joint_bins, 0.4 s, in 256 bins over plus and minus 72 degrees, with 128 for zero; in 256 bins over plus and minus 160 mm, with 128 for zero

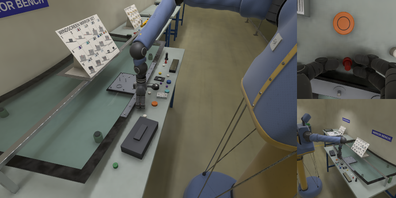R joints 92 40 -124 110 -58 -9 60, 659 -231 7, 0 1 -100, -12 99 1, 30, tips 0 -27 159, 15 25 160, -15 25 160. Torso joints 832. Base. Camera 444 540 701, 17 -76 -63, -98 -22 0

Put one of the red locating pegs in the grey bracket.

128 128 128 128 128 128 128 35 128 132 128 128 124 128 128 124 128 128 128 128 128
